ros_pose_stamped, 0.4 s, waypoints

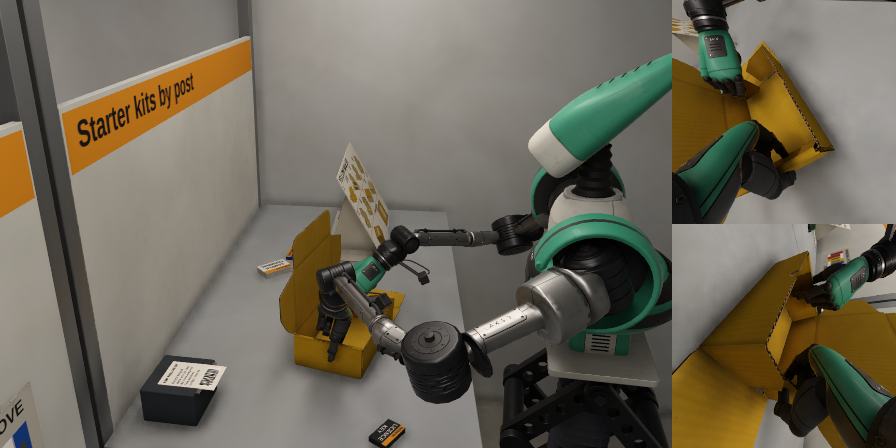R 538 -127 41, 60 -15 -79, 24 97 0, 0, tips 17 36 106, 19 50 107, 6 45 62, -10 43 56, -22 42 51. L 504 94 45, 16 26 -95, -4 97 25, 8, tips 15 -31 124, 16 -64 125, 6 -44 64, -10 -43 57, -22 -42 52. Base. Camera 190 1163 809, 26 -89 -38, -96 -28 0
right_pose: {position: {x: 0.5381, y: -0.1270, z: 0.0412}, orientation: {x: 0.115, y: 0.938, z: -0.040, w: 0.325}}
right_gripper: {position: 0.0000}
right_thumb: {thumb_x: 0.0169, thumb_y: 0.0359, thumb_z: 0.1061}
right_index: {index_x: 0.0194, index_y: 0.0497, index_z: 0.1073}
right_middle: {middle_x: 0.0063, middle_y: 0.0452, middle_z: 0.0621}
right_ring: {ring_x: -0.0101, ring_y: 0.0427, ring_z: 0.0559}
right_little: {little_x: -0.0219, little_y: 0.0416, little_z: 0.0509}
left_pose: {position: {x: 0.5045, y: 0.0942, z: 0.0450}, orientation: {x: -0.012, y: 0.988, z: 0.128, w: 0.081}}
left_gripper: {position: 0.0082}
left_thumb: {thumb_x: 0.0153, thumb_y: -0.0309, thumb_z: 0.1238}
left_index: {index_x: 0.0156, index_y: -0.0637, index_z: 0.1248}
left_middle: {middle_x: 0.0065, middle_y: -0.0445, middle_z: 0.0638}
left_ring: {ring_x: -0.0099, ring_y: -0.0428, ring_z: 0.0572}
left_little: {little_x: -0.0217, little_y: -0.0417, little_z: 0.0518}
base: {forward: 0.0000, left: 0.0000, turn_left: 0.000}

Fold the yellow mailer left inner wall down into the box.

right_pose: {position: {x: 0.5391, y: -0.1279, z: 0.0393}, orientation: {x: 0.116, y: 0.938, z: -0.042, w: 0.324}}
right_thumb: {thumb_x: 0.0169, thumb_y: 0.0539, thumb_z: 0.0941}
right_index: {index_x: 0.0236, index_y: 0.0347, index_z: 0.0947}
right_middle: {middle_x: 0.0063, middle_y: 0.0449, middle_z: 0.0623}
right_ring: {ring_x: -0.0106, ring_y: 0.0420, ring_z: 0.0563}
right_little: {little_x: -0.0214, little_y: 0.0413, little_z: 0.0514}
left_pose: {position: {x: 0.5049, y: 0.0966, z: 0.0425}, orientation: {x: -0.013, y: 0.988, z: 0.135, w: 0.079}}
left_gripper: {position: 0.0085}
left_thumb: {thumb_x: 0.0157, thumb_y: -0.0298, thumb_z: 0.1238}
left_index: {index_x: 0.0162, index_y: -0.0647, index_z: 0.1248}
left_middle: {middle_x: 0.0065, middle_y: -0.0445, middle_z: 0.0637}
left_ring: {ring_x: -0.0100, ring_y: -0.0430, ring_z: 0.0572}
left_little: {little_x: -0.0213, little_y: -0.0417, little_z: 0.0519}
base: {forward: 0.0000, left: 0.0001, turn_left: 0.000}
